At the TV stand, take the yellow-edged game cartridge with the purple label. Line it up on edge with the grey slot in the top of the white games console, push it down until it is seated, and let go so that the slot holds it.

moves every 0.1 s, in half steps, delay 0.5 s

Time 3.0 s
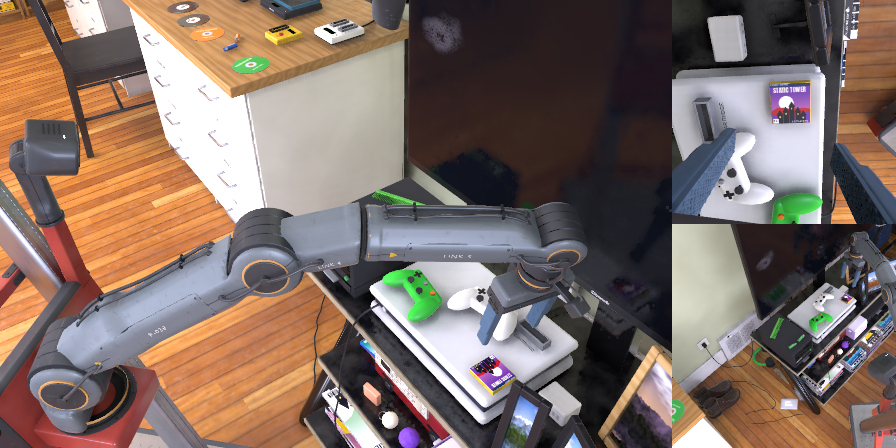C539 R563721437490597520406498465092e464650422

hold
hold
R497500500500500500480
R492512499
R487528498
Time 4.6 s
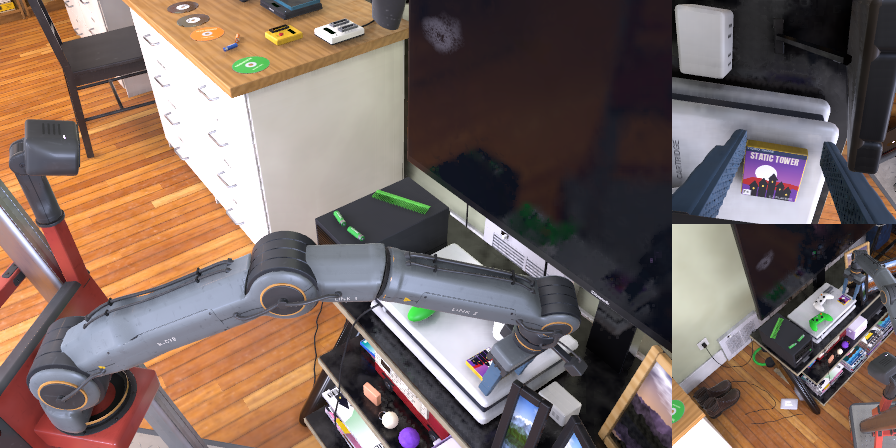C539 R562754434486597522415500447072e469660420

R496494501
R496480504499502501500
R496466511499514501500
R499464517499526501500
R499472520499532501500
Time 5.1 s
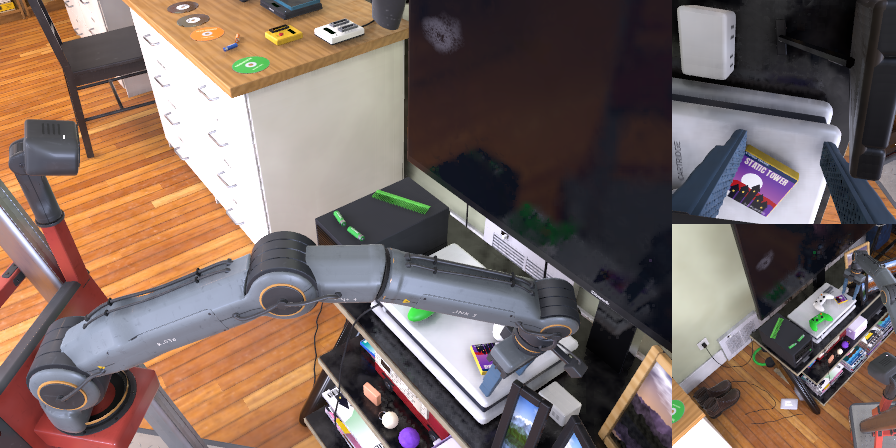C539 R563755434487597523415501447072e469660420

R497486518500536500500
R497498518500536500500
R497512521500532500500
R496530520500520500500
R496538514
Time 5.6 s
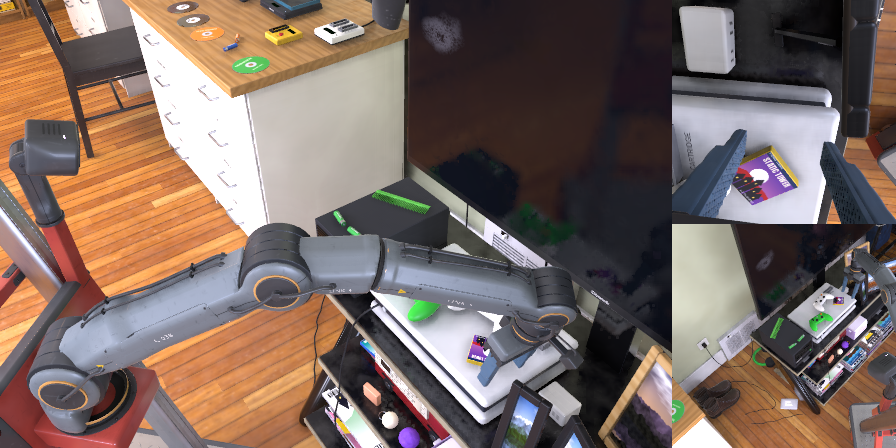C539 R562749436489597523410500456072e467655420

R499536508
R500522503
R500510500
hold
hold
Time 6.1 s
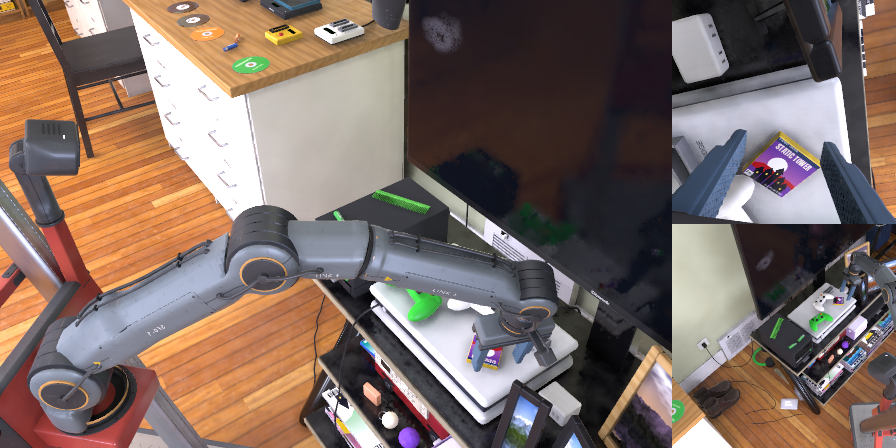C539 R561750441496597525401500484072e463649422

hold
R499484501
R497468503500504500500
R494462505500516500500
R494468508501528501500
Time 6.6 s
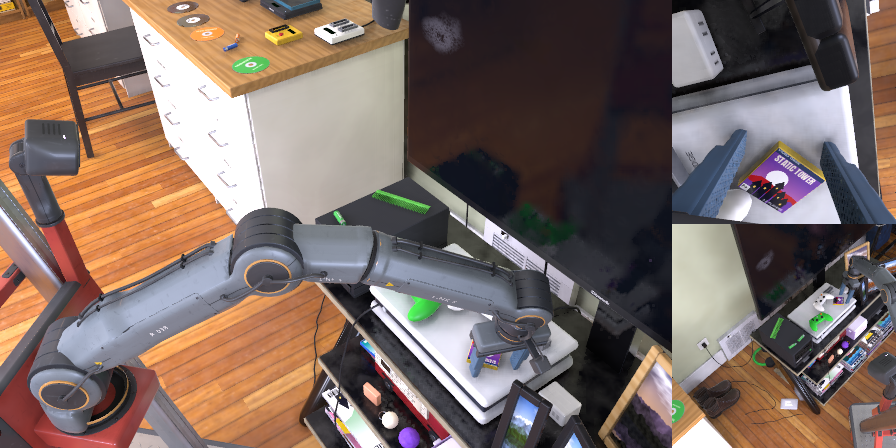C539 R561756442496597525401500484072e464651423

R494476508501534501500
R495486507500536500500
R495492507500536500500
R494496508500538500500
R492502509500538500500
R491512511500534500500
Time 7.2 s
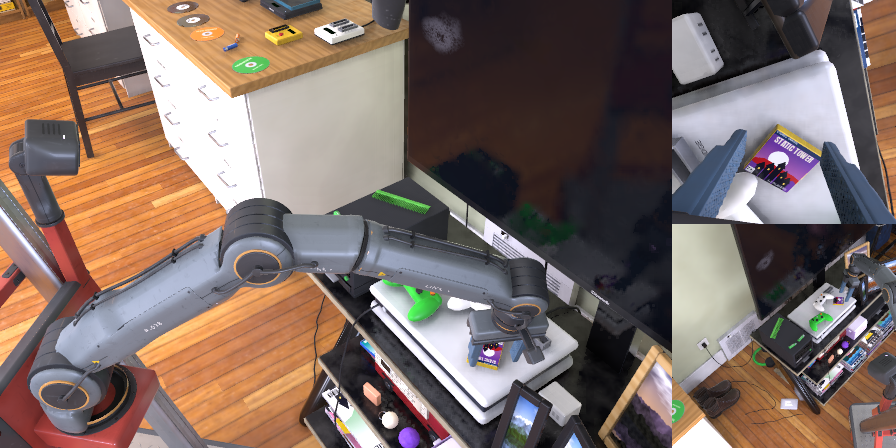C539 R560749444499597526400500495072e461645423

R491530508499520501500
R493542507499508501500
R496536504500502500500
R499522501
R500510500
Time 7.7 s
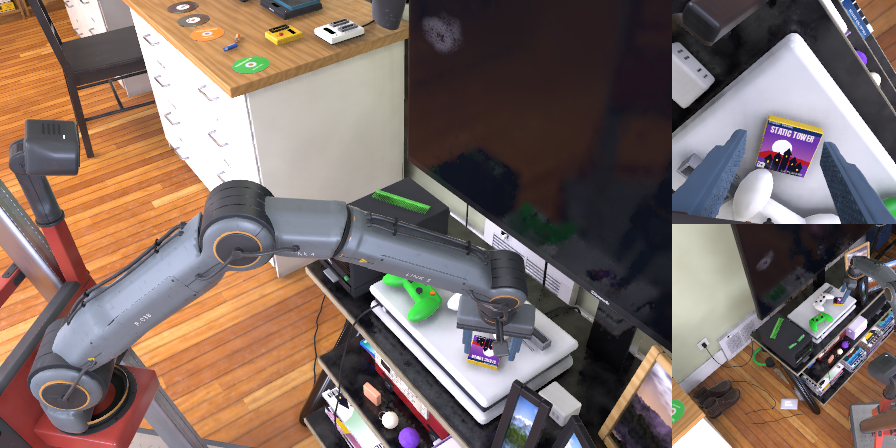C539 R558747446508596525405500530072e455638424

hold
hold
hold
R500500500500500500460
R500500500500500500460
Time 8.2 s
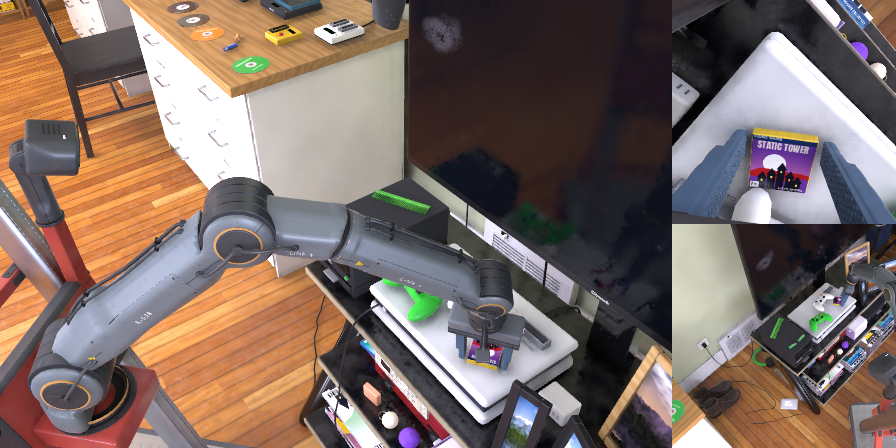C539 R557755447510597524408500539072e455638426

R500500500500500500460
R500498500500500500460
R500498500500500500490
R500500500500500500490
R499492499500500500490
R498480494500500497500
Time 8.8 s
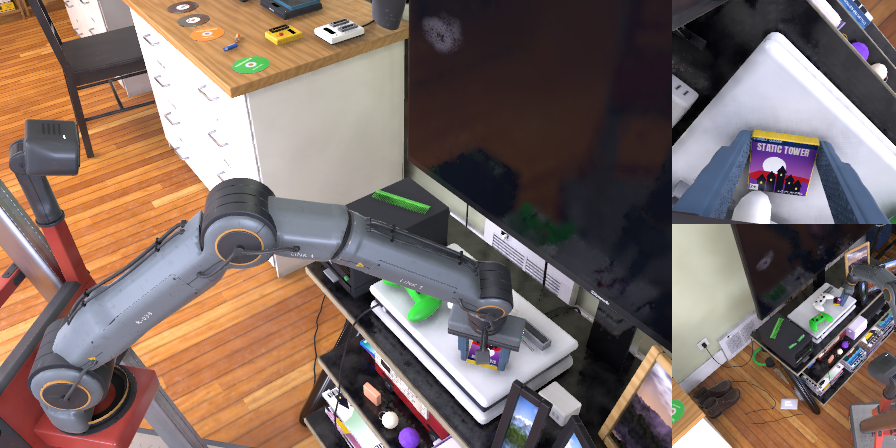C539 R557756447510597524408500539061e455638426

R498458489498498491500
R501436483494492484500
R508428482487484477500
R515438487479474470500
R520450496475468466500
R523460499472464466500
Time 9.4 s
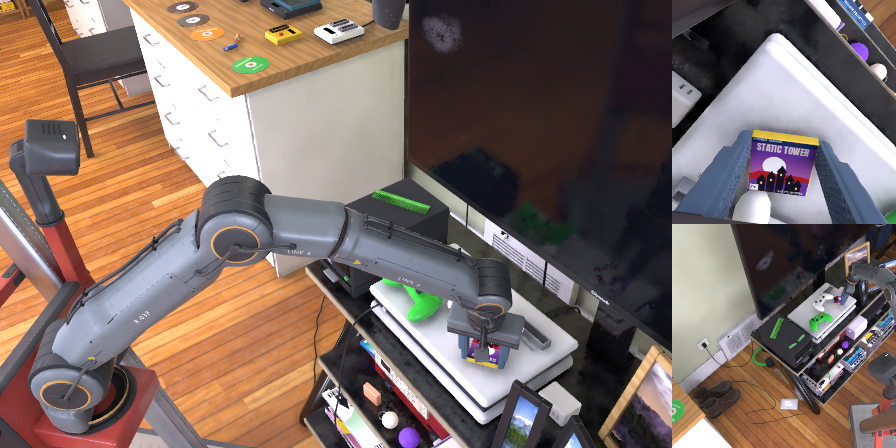C539 R557753446512596524408502539061e454637425

R523468501471462467500
R525472504472462469500
R527474506472462469500
R525476507471460470500
R524480509471460470500
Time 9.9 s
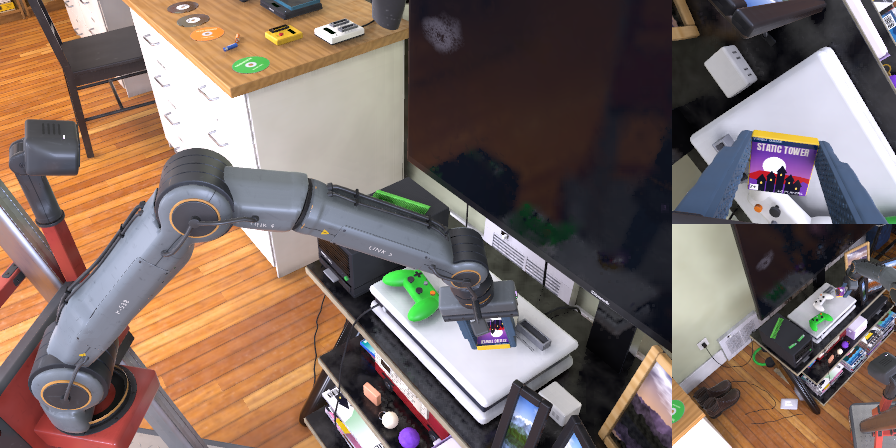C539 R560736443533594513406530516061e443625426

R525482510471460470500
R526486512471460470500
R525486513471460470500
R523488514469460471500
R523488514469460471500
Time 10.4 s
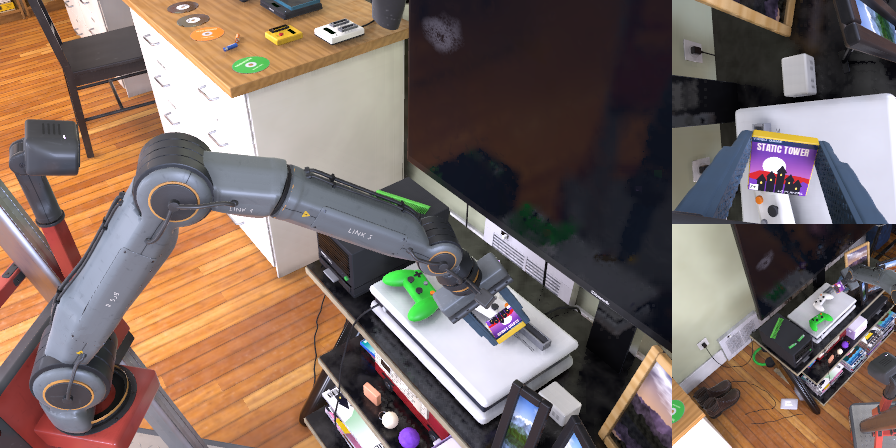C539 R567730445553584506419553475061e436620429

R523492514471460470500
R522494516471460470500
R522498518471460470500
R523498520471462470500
R522500518472462469500
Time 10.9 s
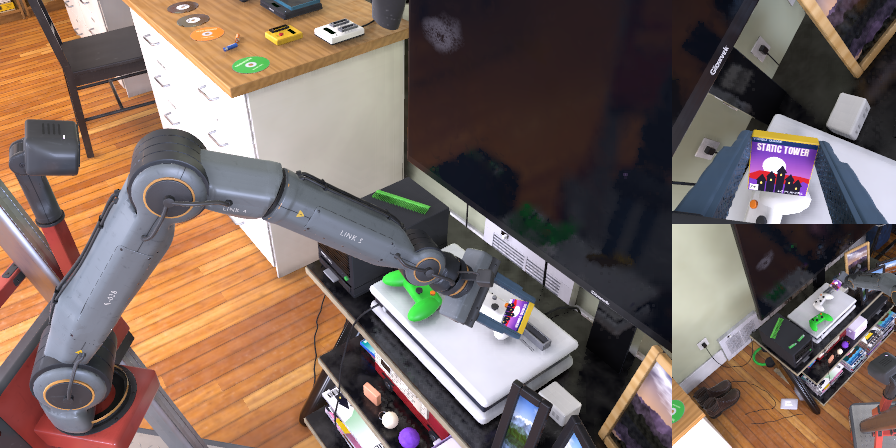C539 R574725449574567509457557429061e434619430

R522502518472460469500
R522506518474460467500
R520512520475462466500
R517518517478464466500
R515524516481466469500
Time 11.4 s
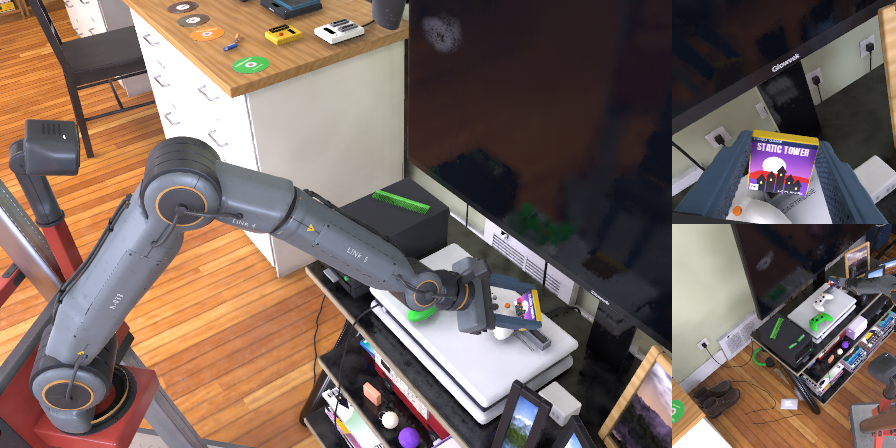C539 R580724454584549523503539408061e438622429

R512526511486474478500
R507526507492484488500
R503518503498494494500
R503508500
R500502500500500500500
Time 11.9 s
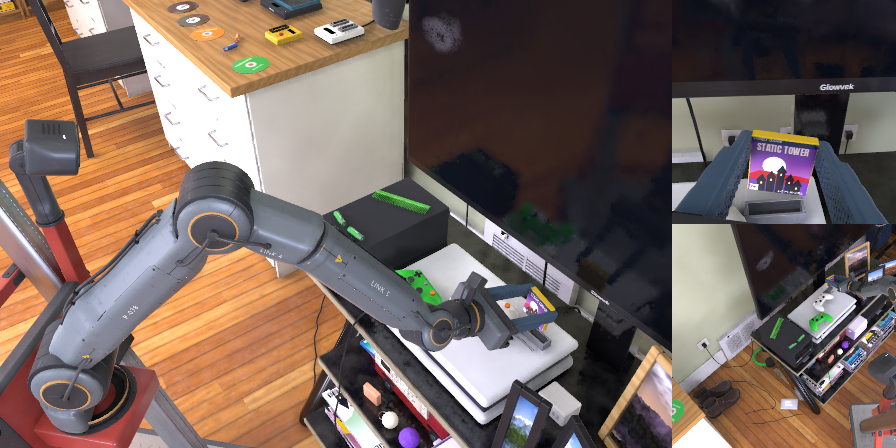C539 R585728459584530544544509410061e448630425

hold
hold
R499504501
R497510503
R497516505
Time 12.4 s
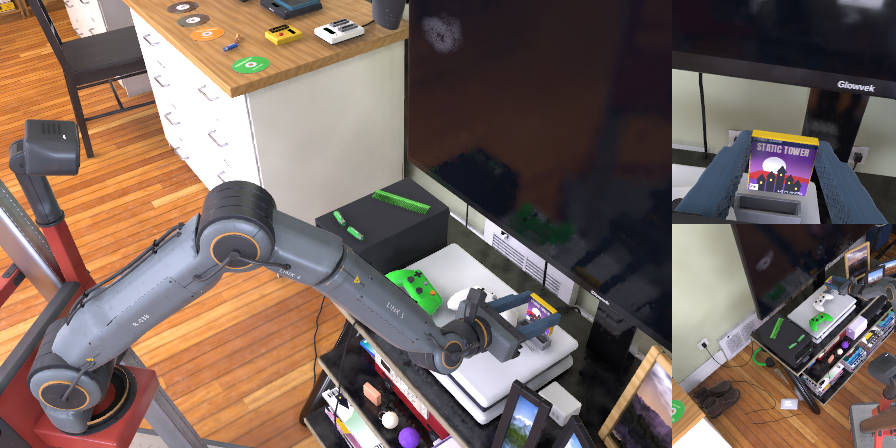C539 R587733461582526551553500415061e455638423

R497518505
R497518503
R499516501
R499516501
R500516500
R500516500
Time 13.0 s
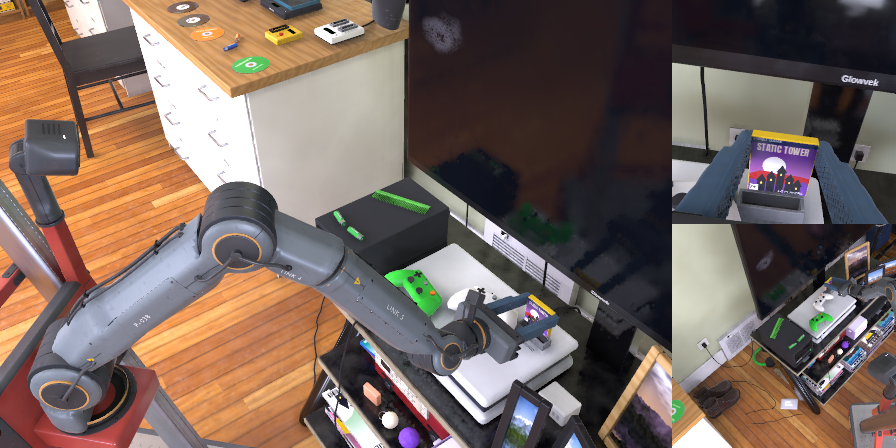C539 R586735461582526551553500415061e456638423

R500516500
R500516500
R500514500
R500510500
R500508500
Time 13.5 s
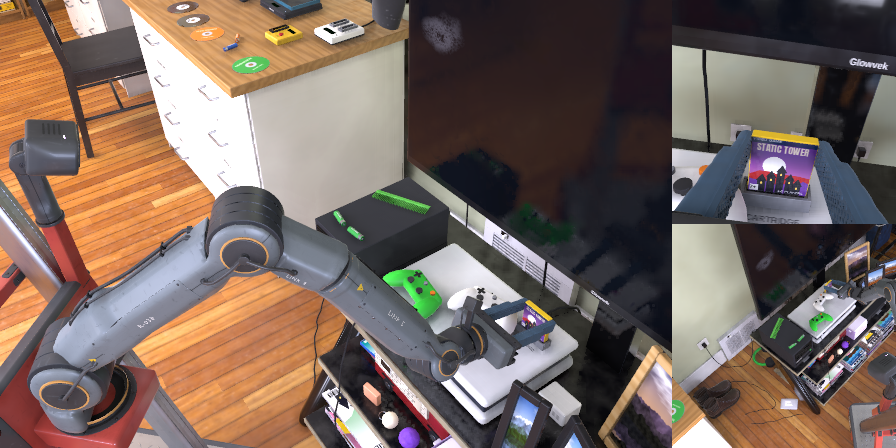C539 R586739462582526551553500415061e458641423

hold
hold
R500508500500500503521
hold
hold
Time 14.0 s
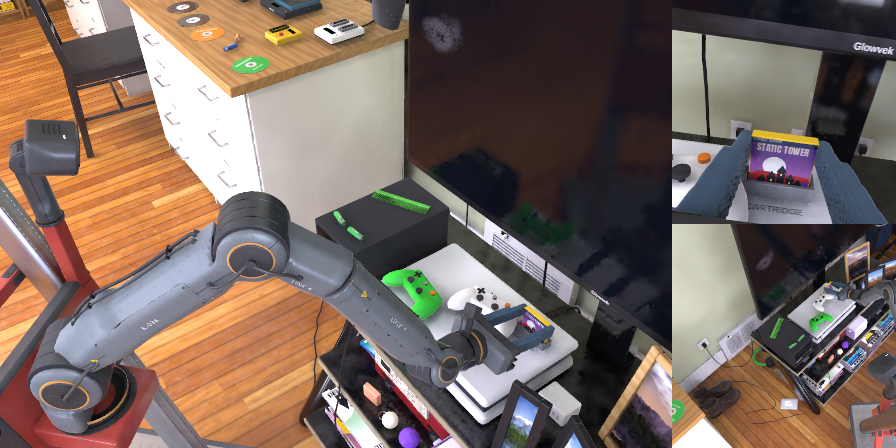C539 R586743462582525551553500415061e459643424

hold
R500504500
hold
R495492497
R484480490
R470464481
R456448472
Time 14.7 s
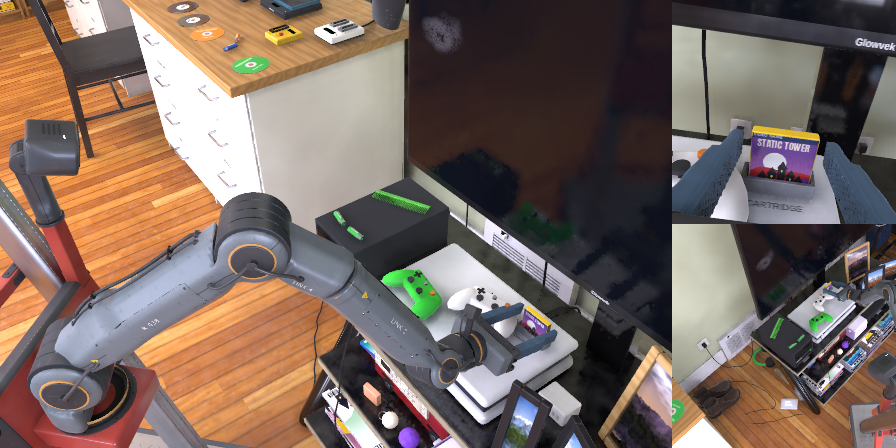C539 R586744462582526551553500415082e460644424

R447436467
R443432465
R449442470
R462456478
R477474486
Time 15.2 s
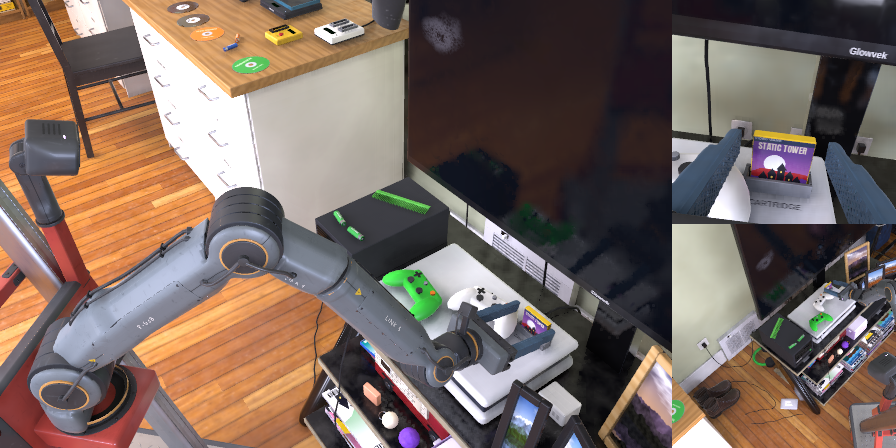C539 R582740460582526551553500415082e456639422

R491488492
hold
hold
R499500501
hold
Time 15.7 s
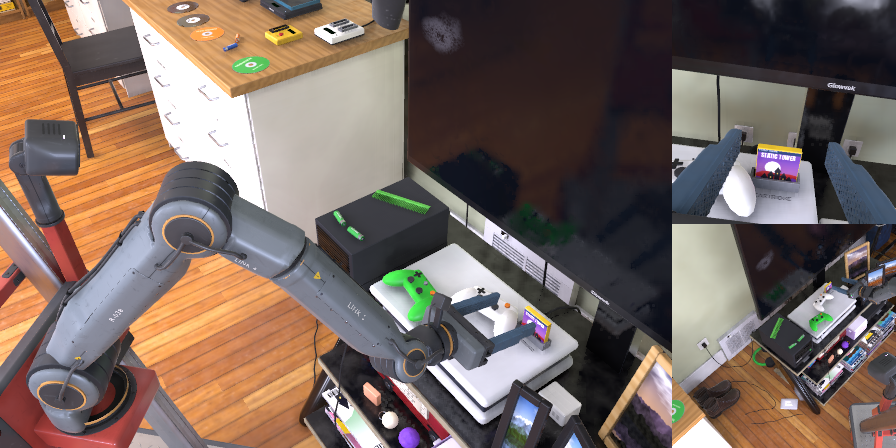C539 R569724451582526551553500415082e442625418

hold
hold
hold
hold
hold
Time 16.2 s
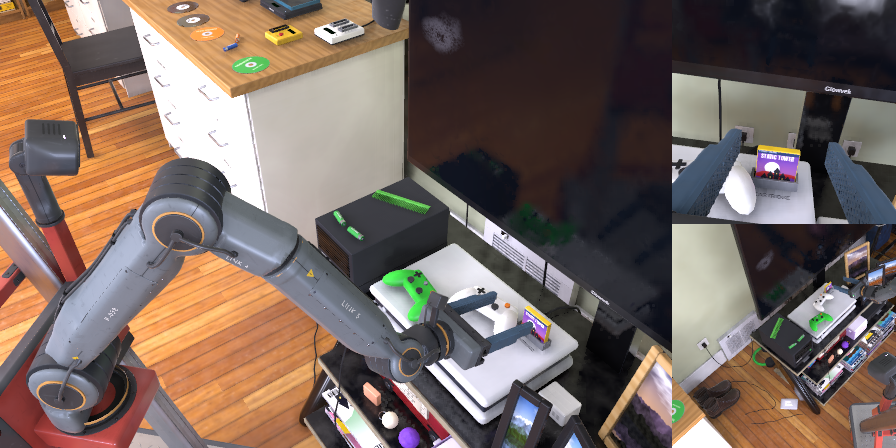C539 R568723450582526551553500415082e440623418

hold
hold
hold
hold
hold
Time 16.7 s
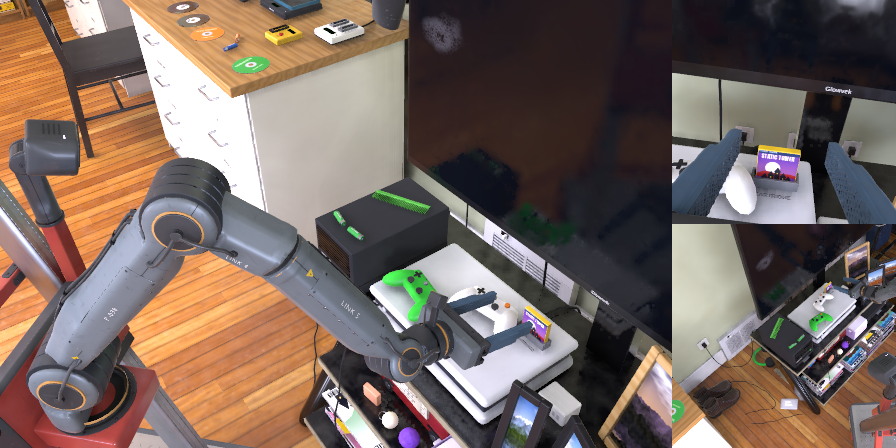C539 R567723450582526551553500415082e440623418

done
